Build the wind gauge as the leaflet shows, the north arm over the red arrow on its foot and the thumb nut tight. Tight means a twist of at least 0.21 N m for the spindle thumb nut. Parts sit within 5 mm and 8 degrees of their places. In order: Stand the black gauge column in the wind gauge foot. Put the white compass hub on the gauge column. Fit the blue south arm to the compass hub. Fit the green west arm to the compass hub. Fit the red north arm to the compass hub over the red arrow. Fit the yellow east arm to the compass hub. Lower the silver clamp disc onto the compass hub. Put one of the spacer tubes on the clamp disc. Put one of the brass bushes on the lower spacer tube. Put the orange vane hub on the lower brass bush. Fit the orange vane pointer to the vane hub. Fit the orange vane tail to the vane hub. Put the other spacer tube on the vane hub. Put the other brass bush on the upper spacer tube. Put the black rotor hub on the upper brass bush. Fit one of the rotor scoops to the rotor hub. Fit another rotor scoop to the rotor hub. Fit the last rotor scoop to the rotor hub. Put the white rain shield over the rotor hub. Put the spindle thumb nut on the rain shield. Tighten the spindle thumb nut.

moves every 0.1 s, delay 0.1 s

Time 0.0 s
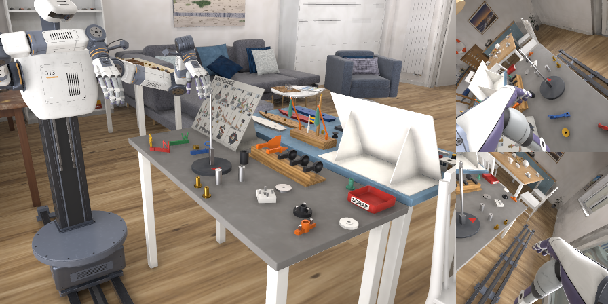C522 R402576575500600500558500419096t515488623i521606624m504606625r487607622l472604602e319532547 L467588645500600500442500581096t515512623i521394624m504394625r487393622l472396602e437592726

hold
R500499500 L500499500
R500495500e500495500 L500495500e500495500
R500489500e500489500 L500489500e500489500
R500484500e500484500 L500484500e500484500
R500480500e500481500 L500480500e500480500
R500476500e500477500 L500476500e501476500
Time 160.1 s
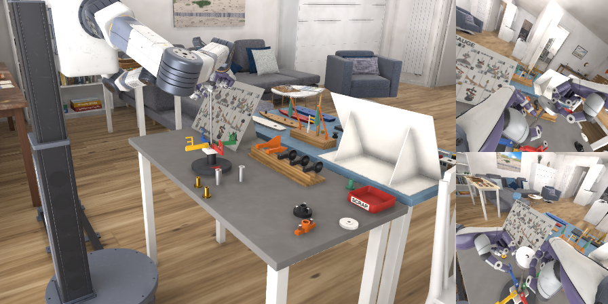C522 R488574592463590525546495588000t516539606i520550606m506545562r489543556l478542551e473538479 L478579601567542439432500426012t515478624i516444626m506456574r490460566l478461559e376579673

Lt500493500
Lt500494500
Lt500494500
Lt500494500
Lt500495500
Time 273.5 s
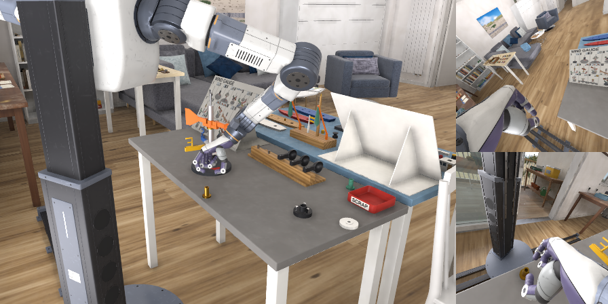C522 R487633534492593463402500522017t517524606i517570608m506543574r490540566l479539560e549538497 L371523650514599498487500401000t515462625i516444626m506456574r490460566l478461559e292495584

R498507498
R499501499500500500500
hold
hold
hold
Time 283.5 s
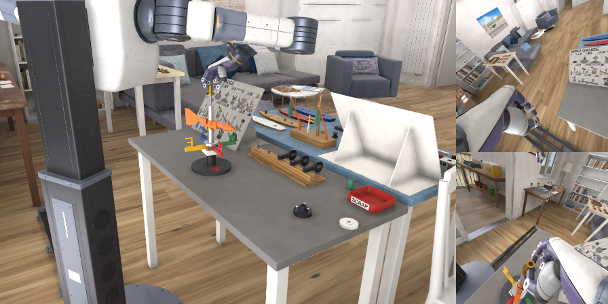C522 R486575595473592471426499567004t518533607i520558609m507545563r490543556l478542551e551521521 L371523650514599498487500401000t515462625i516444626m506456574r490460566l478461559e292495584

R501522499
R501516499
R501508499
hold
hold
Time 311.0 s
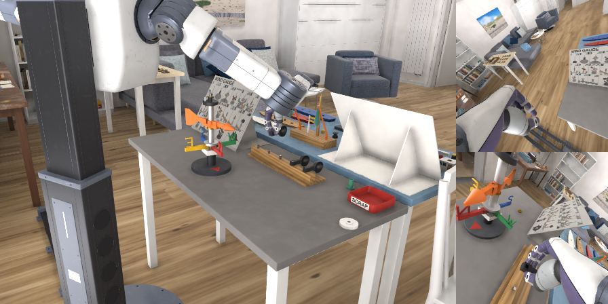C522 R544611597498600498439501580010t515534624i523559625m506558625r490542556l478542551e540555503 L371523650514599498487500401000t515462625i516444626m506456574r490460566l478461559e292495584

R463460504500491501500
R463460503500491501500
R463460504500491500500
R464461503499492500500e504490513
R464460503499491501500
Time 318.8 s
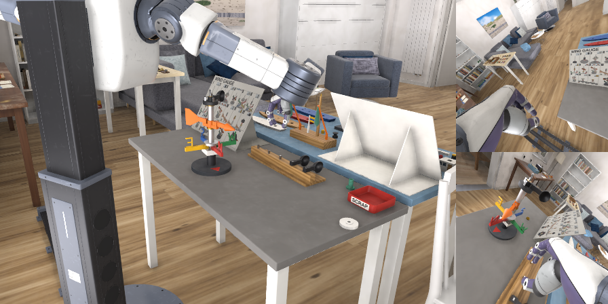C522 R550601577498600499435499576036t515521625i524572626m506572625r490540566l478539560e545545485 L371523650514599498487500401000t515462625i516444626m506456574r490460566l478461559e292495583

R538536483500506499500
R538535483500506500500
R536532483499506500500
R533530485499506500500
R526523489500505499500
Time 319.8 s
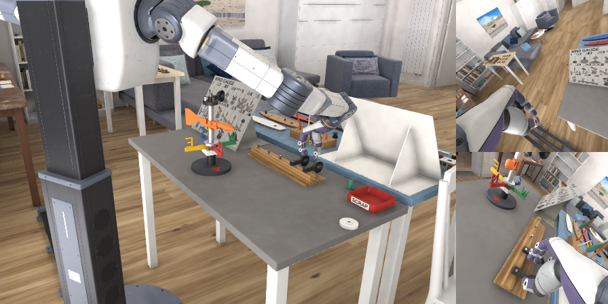C522 R576625566497600498446500584036t515521625i524572626m506572625r490540566l478539560e541553491 L371523650514599498487500401000t515462625i516444626m506456574r490460566l478461559e292495584

hold
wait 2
R499509500
R498519499500501501500
R498524499
R500522499
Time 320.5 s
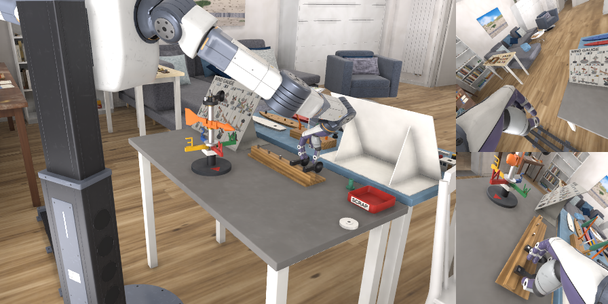C522 R575630565497600498447500585036t515521625i524572626m506572625r490540566l478539560e541554492 L371523650514599498487500401000t515462625i516444626m506456574r490460566l478461559e292495584

R501518500
R500514500
hold
R500502500
hold
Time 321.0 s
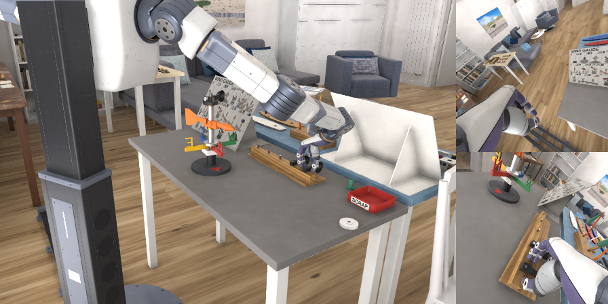C522 R575636565497600498447500585036t515521625i524572626m506572625r490540566l478539560e539558497 L371523650514599498487500401000t515462625i516444626m506456574r490460566l478461559e292495584

hold
Rt500506500i500494500m500495500
hold
Rt500506500i500494500m500495500
Rt500505500i500494500m500495500
Rt500505500i500494500m500495500
Rt500504500i499494500m500495500
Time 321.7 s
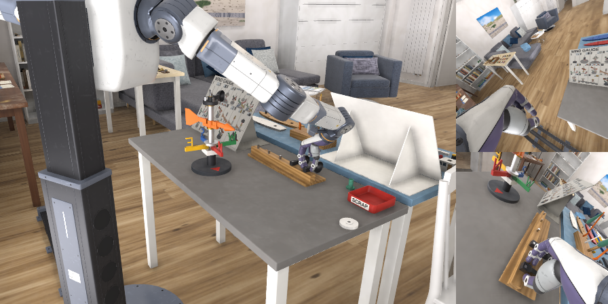C522 R575636565497600498447500585022t515528625i524564626m506566625r490540566l478539560e539558497 L371523650514599498487500401000t515462625i516444626m506456574r490460566l478461559e292495584

Rt500505500i499494500m500495500
Rt500505500i500499500m500495500
Rt500500499i500499499m500495500
Rm500495500
Rt501505499i499495499m500499499
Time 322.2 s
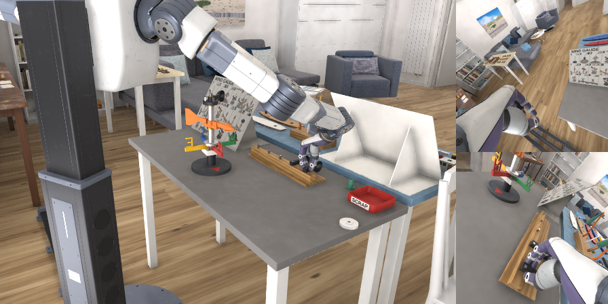C522 R575636565497600498447500585012t515532625i524561626m506559626r490540566l478539560e539558497 L371523650514599498487500401000t515462625i516444626m506456574r490460566l478461559e292495584

Rt501512498i499494499m500498499r500500499l501500498
Rt501515497i499493498m500497498r500500497
Rt501513497m500496498l501500497
R500496500t501512496i499492497m500495497r500500497
R500488500r500500497l501500497
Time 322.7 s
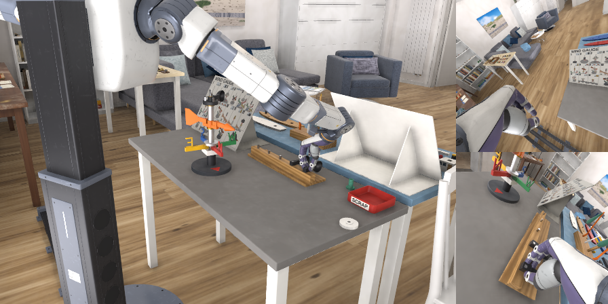C522 R575636565497600498447500585010t515534625i524560626m506558626r490540563l479539557e539558497 L371523650514599498487500401000t515462625i516444626m506456574r490460566l478461559e292495584

R500481500
R499480500t502513496r500500497l500500498e507489488
R499485500l500500498
R500493500m499494498r499501497l500500498
Rt502514496l500501498
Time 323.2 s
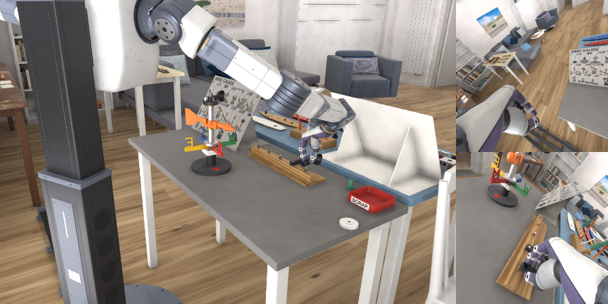C522 R575629565497600498447500585010t514534625i525559626m507558625r491540559l479539554e541554492 L371523650514599498487500401000t515462625i516444626m506456574r490460566l478461559e292495584

Ri498492498
Rt503514496r500501499l500501499
R499497500t503515495m500494497r500501499l500501499
R497487502500502500500i498491497r500501499
R493475505499505500500r500501499l500501499
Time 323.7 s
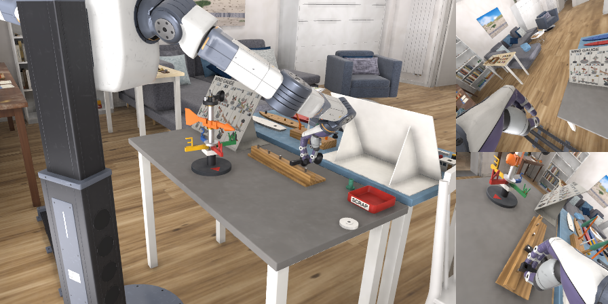C522 R575628565497600498447500585010t515534625i524559626m506558625r490541557l478541552e541554492 L371523650514599498487500401000t515462625i516444626m506456574r490460566l478461559e292495584

R483466510499510500500m499493497r500501499
R472462516500515500500t502516495r500501499
R466460519501518500500
R466460521501519500500
R466458522500519500500
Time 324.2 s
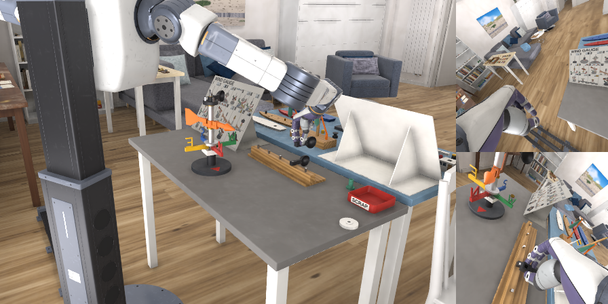C522 R565612571497600498464501593009t515534624i524559626m506558625r490543556l478542551e543546480 L371523650514599498487500401000t515462625i516444626m506456574r490460566l478461559e292495584

R465459521500519501500
R466459520500519501500
R467461519501519501500
R468461520501519501500
R468461521500519501500
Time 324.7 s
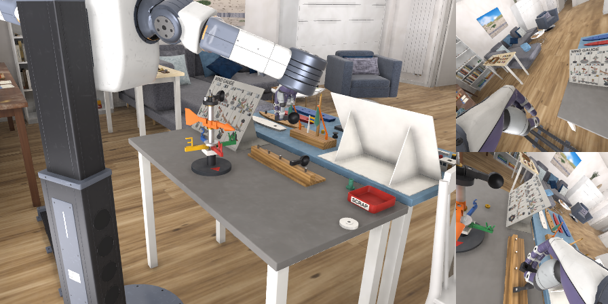C522 R548591582497600499497501600009t514534624i524559626m506558625r490543556l478542551e546537476 L371523650514599498487500401000t515462625i516444626m506456574r490460566l478461559e292495584

R467459521500519501500
R466459521500519500500
R466460520500519500500
R466462520499519500500
R463465519499521500500
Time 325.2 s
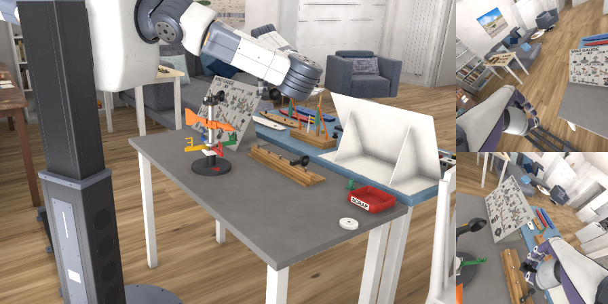C522 R531570592497600501530500595009t514534624i524559626m506558625r490543556l478542551e547543491 L371523650514599498487500401000t515462625i516444626m506456574r490460566l478461559e292495584

R459470517499523500500
R451482507498526499500e487505567
R448495496497526499500e489493559
R453506489497523498500e501471545
R462512486497519499500e510448535
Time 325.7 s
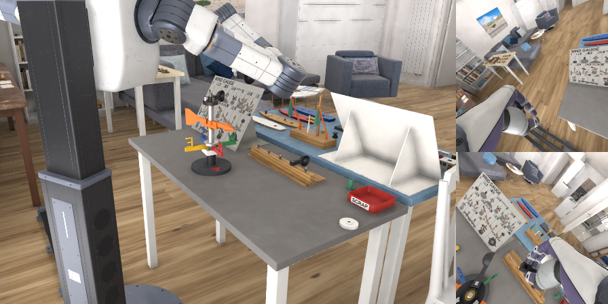C522 R509558597498600501566501575009t514534624i524559626m506558625r490543556l478542551e542547522 L371523650514599498487500401000t515462625i516444626m506456574r490460566l478461559e292495584

R469517485496517499500e509439533
R472522484496516500500e501446533
R473526485496515500500e493459534
R481526489497510500500t503515495i498490496e493474524
R492521494498505501500e495488511
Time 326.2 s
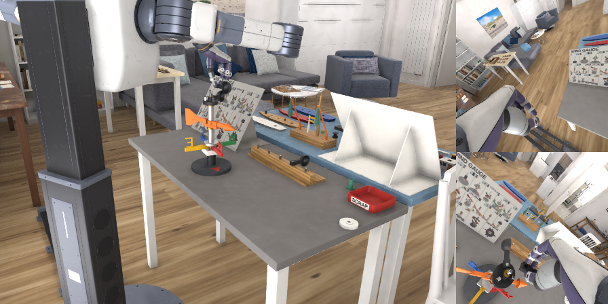C522 R492567590500600497586501551009t514534624i524559626m506558625r490543556l478542551e543522540 L371523650514599498487500401000t515462625i516444626m506456574r490460566l478461559e292495584

R499513497e499495502
hold
hold
R500500500
hold
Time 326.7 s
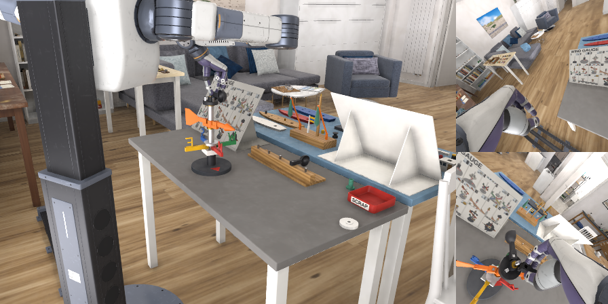C522 R490573588499600496588503547009t515534625i524559626m506558625r490543556l478542551e542519543 L372523650514599498487500401000t515462625i516444626m506456574r490460566l478461559e292495584

hold
hold
hold
R500502500501499499500e500497501
R500504500502498498500e501494501
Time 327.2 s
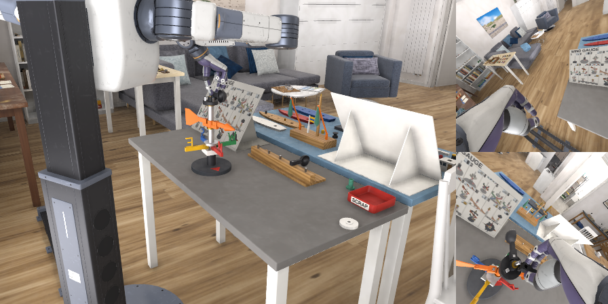C522 R490573588499600496588503547009t515534625i524559626m506558625r490543556l478542551e542519542 L371523650514599498487500401000t515462625i516444626m506456574r490460566l478461559e292495584

R500504500502498498500e500492502
R501503500e499492502
R501502500e499492502
R501503500e499492502
R500504500e498494503
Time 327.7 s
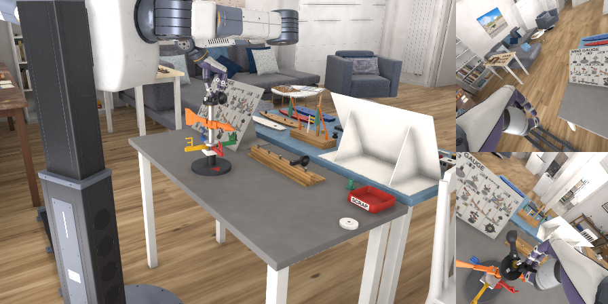C522 R490574588501600498587500549009t515534625i524559626m506558625r490543556l478542551e542515543 L371523650514599498487500401000t515462625i516444626m506456574r490460566l478461559e292495584

R500503501e498493503
Re499494502
hold
hold
hold
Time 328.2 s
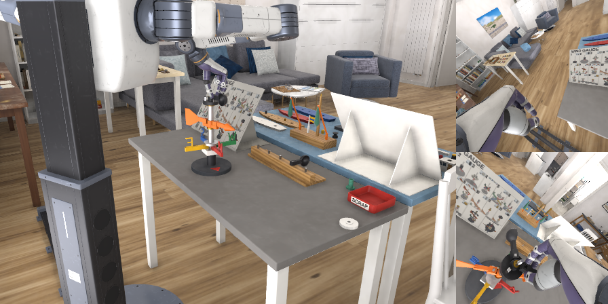C522 R490576589501600498587500549010t515534625i524559626m506558625r490543556l478542551e542512544 L371523650514599498487500401000t515462625i516444626m506456574r490460566l478461559e292496584

hold
R499505500
R499510500e498500503
R499508500e498498503
hold
hold
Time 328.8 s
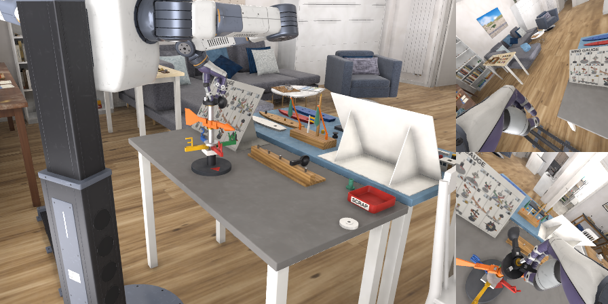C522 R490578589501600498587500549010t515534625i524559626m506558625r490543556l478542551e541512545 L371523650514599498487500401000t515462625i516444626m506456574r490460566l478461559e292495584

R500500499
hold
Rt502508498i499496499m500497499
Rt499500500i500499500m500499500
Rt500498500i500502500m500502500
Rt500496500i500504500m500504500
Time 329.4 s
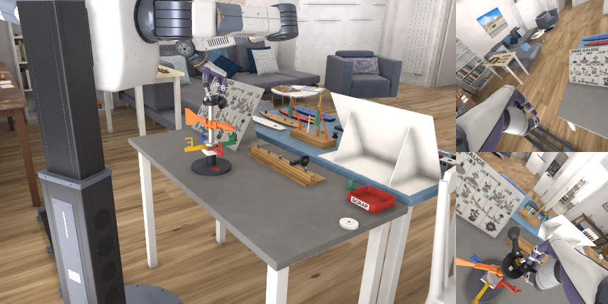C522 R490578588501600498587500549011t515533625i524560626m506558626r490543556l478542551e541512545 L371523650514599498487500401000t515462625i516444626m506456574r490460566l478461559e292495583

Rt501492499i500510499m500511499r500499502l500499501
Rm500509500r500498506l501497503
Rt500496500i500505500r500499504l500499504
Rr500499503l500499503
R500496500r500499505l501500505e500493501
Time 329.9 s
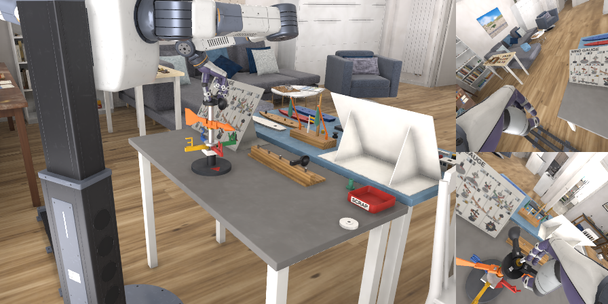C522 R490578588501600498587500549029t515524624i524569625m506568625r490541560l478540554e541512545 L371523650514599498487500401000t515462625i516444626m506456574r490460566l478461559e292495583

R501488500t500501500e499481501
R502480498r500500504l501500504e500473499
R503476495l500500502e502467495
R504477492e501471493
R504482492e503480491
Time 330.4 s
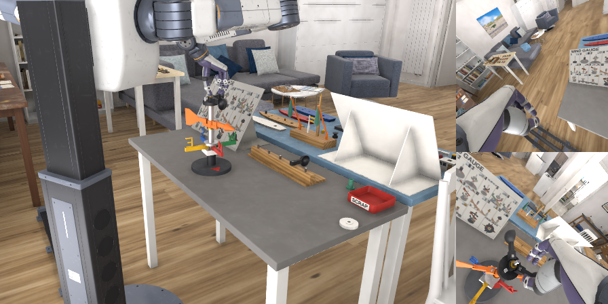C522 R491572587501600498587500549029t515525625i524569626m506569625r490540566l479539559e541503544 L371523650514599498487500401000t515462625i516444626m506456574r490460566l478461559e292495584

R504490494
R502496497
R501498500
hold
hold
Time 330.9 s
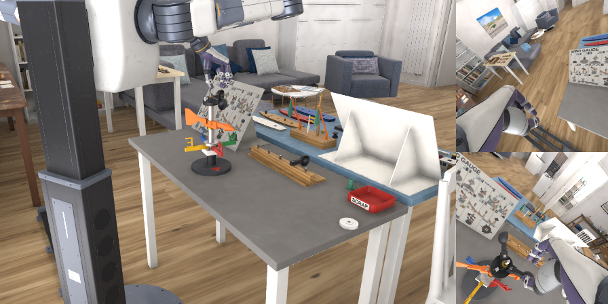C522 R492566585501600498587500549029t515525625i524569626m506569625r490540566l479539560e543497541 L371523650514599498487500401000t515462625i516444626m506456574r490460566l478461559e292496584

R512496499500493500500t500496500i500503500m500504500
R525492498501484500500
R539488496501476501500
R545487494501471501500
R549491494501469501500e517507404
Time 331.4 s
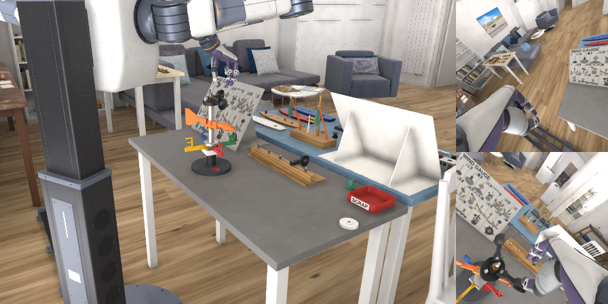C522 R500563585501600498576500565035t515521625i524572626m506572625r490540566l479539560e549496525 L371523650514599498487500401000t515462625i516444626m506456574r490460566l478461559e292496584

R548497495501469501500e506511412
R549505498501469501500
R550513499501468501500
R547524498501470501500
R542532497501473502500
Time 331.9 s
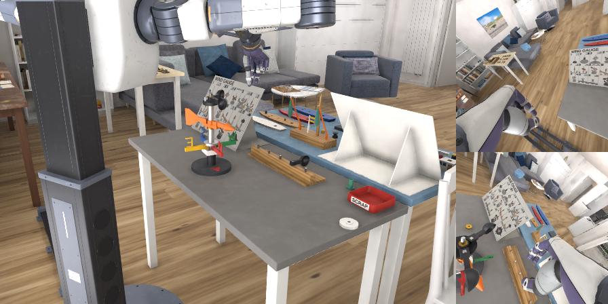C522 R525564583500600499530501595036t515521625i524572626m506572625r490540566l479539560e553502484 L371523650514599498487500401000t515462625i516444626m506456574r490460566l478461559e292496584

R538541497501477501500
R534546498501480501500
R530549499500482500500
R529550499500483500500
R527549499500484500500
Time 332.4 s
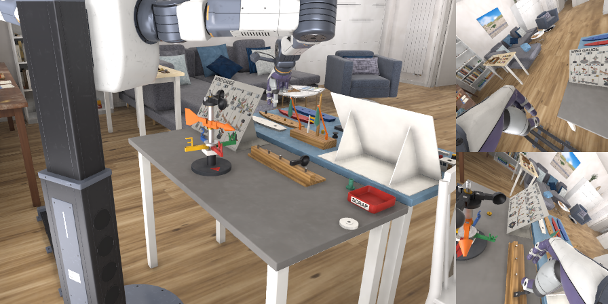C522 R544584581498600499491501600036t515521625i524572626m506572625r490540566l479539560e552508481 L371523650514599498487500401000t515462625i516444626m506456574r490460566l478461559e292496584

R527549499500484500500
R527551499500483500500
R526551499501483500500e501528531
R524548499501484500500
R523542499501486500500
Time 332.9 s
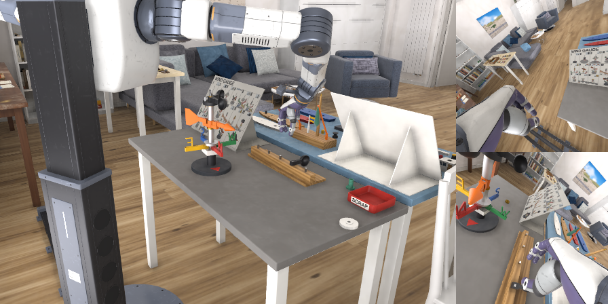C522 R558610581497600498463501593036t515521625i524572626m506572625r490540566l479539560e554518494 L371523650514599498487500401000t515462625i516444626m506456574r490460566l478461559e292495584

R517534499500489500500
R511522500500492500500
R505511500
hold
R500500499
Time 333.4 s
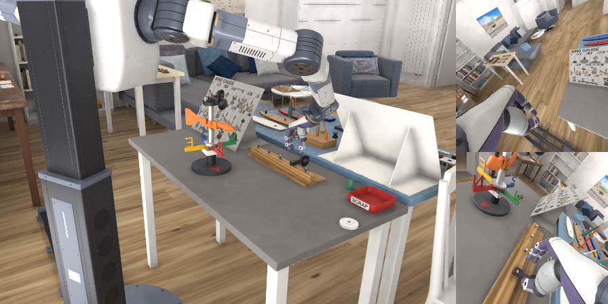C522 R566625580497600498447500585036t515521625i524572626m506572625r490540566l479539560e552530505 L371523650514599498487500401000t515462625i516444626m506456574r490460566l478461559e292495584

hold
hold
hold
hold
R501509500
R501518500e495518505
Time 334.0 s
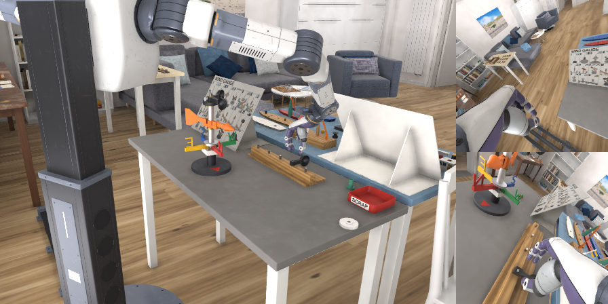C522 R566625580497600498447500585036t515521625i524572626m506572625r490540566l479539560e552530505 L371523650514599498487500401000t515462625i516444626m506456574r490460566l478461559e292495584

R500524500
R500522500
R500518500
R501513500e494514503
R501508499
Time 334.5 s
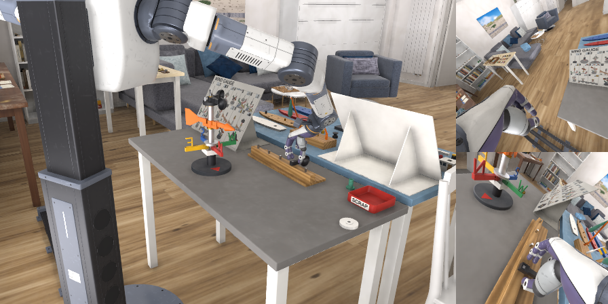C522 R566635580497600498447500585036t515521625i524572626m506572625r490540566l479539560e549538508 L371523650514599498487500401000t515462625i516444626m506456574r490460566l478461559e292495584

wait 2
R500500500
hold
Rt500507500i500494500m500495500
hold
Rt500506500i499494500m500495500
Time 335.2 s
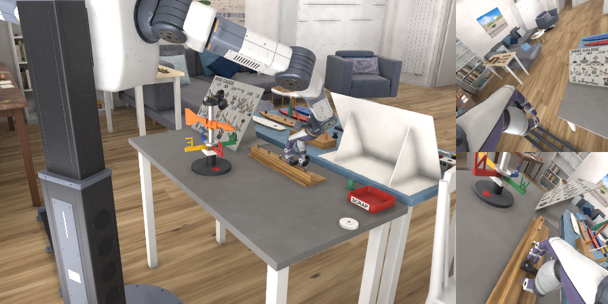C522 R566637580497600498447500585034t515522625i524571626m506571625r490540566l479539560e548541508 L371523650514599498487500401000t515462625i516444626m506456574r490460566l478461559e292495584

Rt500505500i499494500m500495500
Rt500505500i500494500m500495500
Ri500494500m500495500
Rt500505500i500499500m500495500
Rt500505500i500499499m500495500
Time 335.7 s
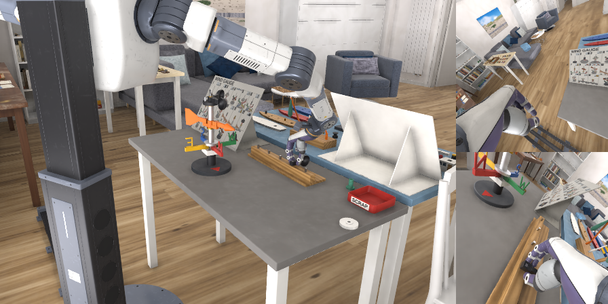C522 R566637580497600498447500585016t515532625i524562626m506563625r490540566l479539560e548541508 L371523650514599498487500401000t515462625i516444626m506456574r490460566l478461559e292495584

Rt500505500m500495500
Rt500501499i500497499m500499499
Rt501506498i499494499m500497498l500500499
Rt501512496i499492498m500495497r500500497l500500497
Rt501515495i498491497m500493497
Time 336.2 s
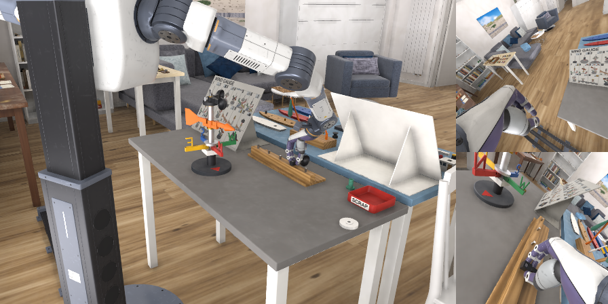C522 R566637580497600498447500585011t515534624i524562626m506560625r490540566l479539559e548541508 L371523650514599498487500401000t515462625i516444626m506456574r490460566l478461559e292495584

Rr500500497
Rm499493497r500500497l501501498
Rl501501498
R500500500r500500497l501501498
Rr500500497l500500498
hold
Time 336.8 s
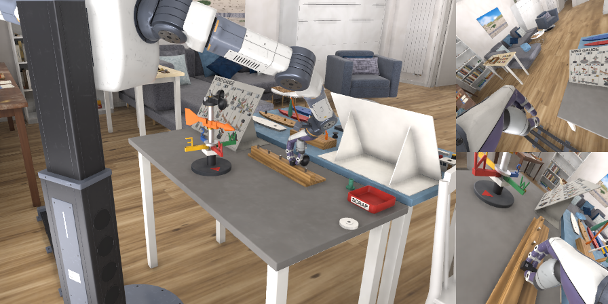C522 R566637580497600498447500585010t515535624i523561626m506559625r490540560l479540555e548541508 L371523650514599498487500401000t515462625i516444626m506456574r490460566l478461559e292495584

R500498500r500501497l500500498
R500491500
R500482499
R500479499r499501499l500501499
R500481499
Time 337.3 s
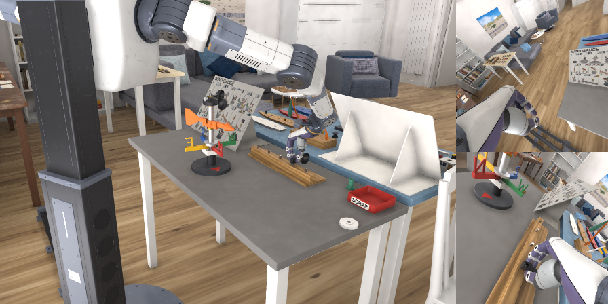C522 R566634580497600498447500585010t515535624i523561626m506559625r491541557l479540552e549538506 L371523650514599498487500401000t515462625i516444626m506456574r490460566l478461559e292495584

R499490500
Rr500502499
R500500500
hold
hold
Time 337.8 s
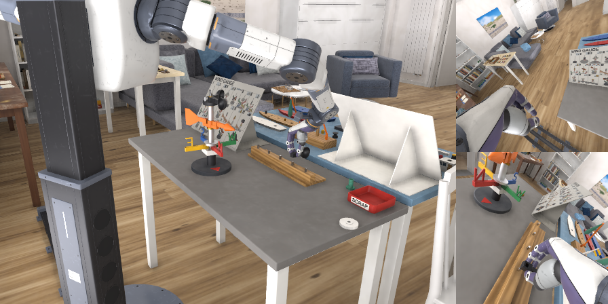C522 R566629580497600498447500585010t515535624i523561625m506559625r490543556l478541551e550535504 L371523650514599498487500401000t515462625i516444626m506456574r490460566l478461559e292495584

R495489496500496500500
R488478491500490500500
R477473482500481500500
R466475473500473500500e505480479
R460476469500469500500e504480479
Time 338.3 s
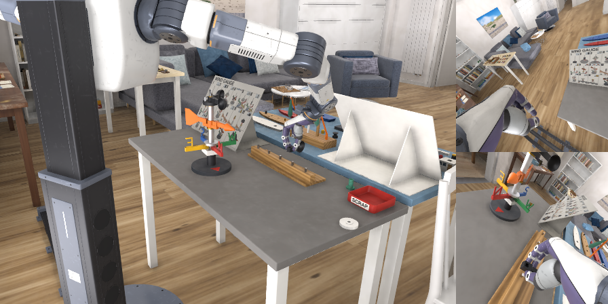C522 R559620575498600497432501574010t514535624i523561625m506559625r490543556l478541551e551531499 L371523650514599498487500401000t515462625i516444626m506456574r490460566l478461559e292495584

R459477469500469501500e502484480
R458477470499469501500e501486483
R458476471499469500500
R457476471499469500500
R456476469499468501500
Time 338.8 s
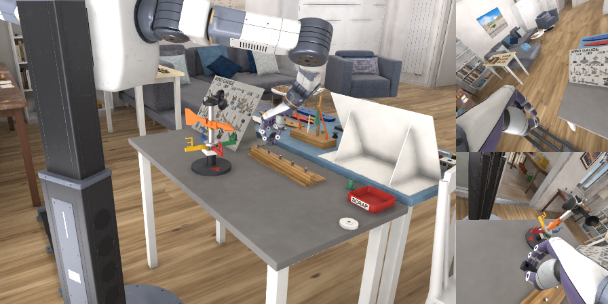C522 R538608559501600497404501528010t514535624i523561625m506559625r490543556l478541551e553522488 L371523650514599498487500401000t515462625i516444626m506456574r490460566l478461559e292495584

R456477468499468501500
R458477469499469501500
R457477468499468501500
R457477469500468501500
R458477470500469501500
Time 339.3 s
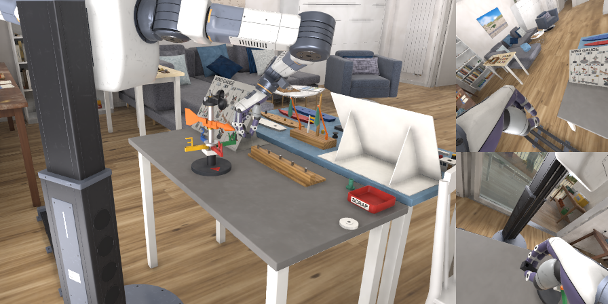C522 R516596543502600497404501472010t514535624i523561625m506559625r490543556l478541551e552518482 L371523650514599498487500401000t515462625i516444626m506456574r490460566l478461559e292495584

R458477473499469500500e502498510
R460477482499469500500e504501524
R462476493499468501500e506502538
R464476508499468501500
R467477523499470501500
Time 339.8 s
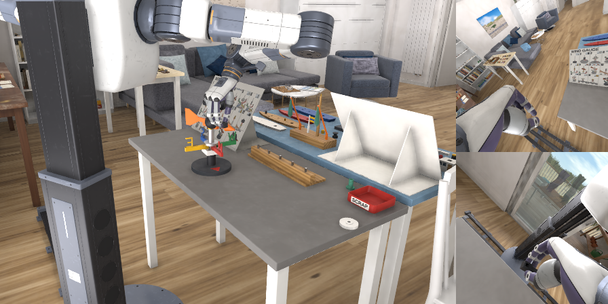C522 R496584534503600499434501425010t514535624i523561625m506559625r490543556l478541551e553518490 L371523649514599498487500401000t515462625i516444626m506456574r490460566l478461559e292495584

R473480538500473502500
R481483548500478502500
R487487553500482502500
R491489555500484501500
R492490554500485501500e478491555
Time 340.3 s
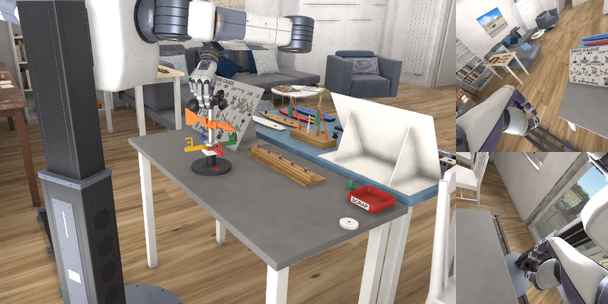C522 R485575555501600499470500405010t514535624i523561625m506559625r490543556l478541551e550520526 L371523650514599498487500401000t515462625i516444626m506456574r490460566l478461559e292495584

R492489555500486501500e476480552
R490488555500486501500e472471551
R489488555501486501500e468466548 Le500500500
R489493552501486501500e466469542
R491500545501488501500e467475535 Le499496498
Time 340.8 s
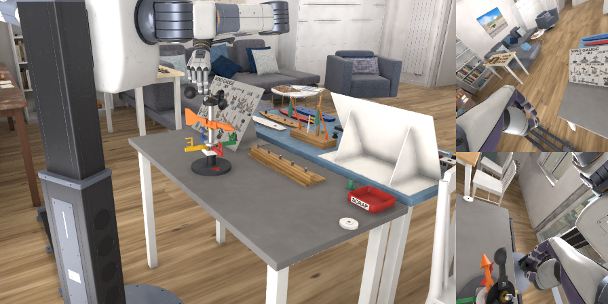C522 R480569584499600499495499400008t514536624i523560625m506558625r490543556l478541551e536510553 L371523650514599498487500401000t515462625i516444626m506456574r490460566l478461559e292496584

R495510529500492501500e477490523
R499514513e489500510 Le499495498
R501513502501499500500
hold
hold
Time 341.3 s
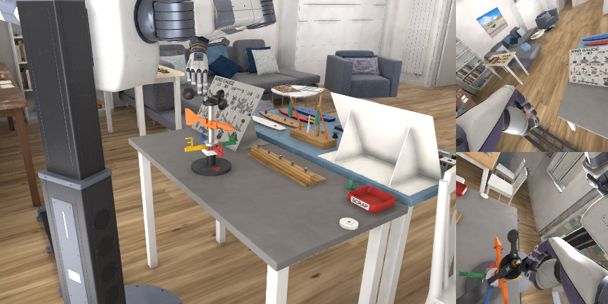C522 R478574594498600499505499400007t514537624i523560625m506558624r490543556l478541551e526505563 L371523650514599498487500401000t515462625i516444626m506456574r490460566l478461559e292495584

R500500499
hold
hold
hold
R500501501499501501500
